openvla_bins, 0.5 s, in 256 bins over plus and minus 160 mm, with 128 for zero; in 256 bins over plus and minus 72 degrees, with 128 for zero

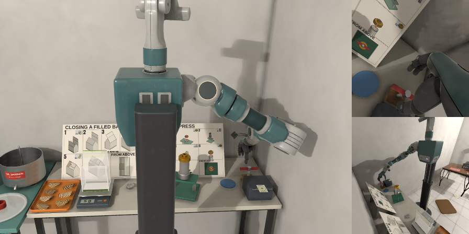R 349 207 1517, 0 93 37, -8 -37 93, 66, tips 15 6 124, 24 87 125, 6 87 125, -10 41 66, -21 39 59. Base. Camera 1688, 2 -93 -38

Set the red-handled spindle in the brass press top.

152 149 144 128 128 128 176 128 128 128 128 128 128 128 128 128 128 128 128 128 128 128 128 128 128
